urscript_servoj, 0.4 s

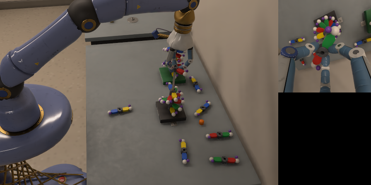R joints -3 49 13 50 -12 87 -22, 634 74 1029, -8 -6 -99, 82 57 -10, 19, tips 0 -21 147, 12 9 144, -13 10 145. Torso joints 534. Base. Camera 380 -711 1675, 11 72 -69, 99 -15 0
servoj([-0.0522, 0.8506, 0.2247, 0.8787, -0.2125, 1.5176, -0.3760])
rq_move(221)
set_thumb([0.000, -0.021, 0.147])
set_index([0.012, 0.009, 0.144])
set_middle([-0.013, 0.010, 0.145])
set_torso([0.534])
set_base([0.000, 0.000, 0.0000])

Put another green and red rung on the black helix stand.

servoj([-0.0526, 0.8484, 0.2217, 0.9120, -0.2145, 1.4837, -0.3643])
rq_move(249)
set_thumb([0.000, -0.009, 0.142])
set_index([0.013, 0.002, 0.143])
set_middle([-0.016, 0.005, 0.145])
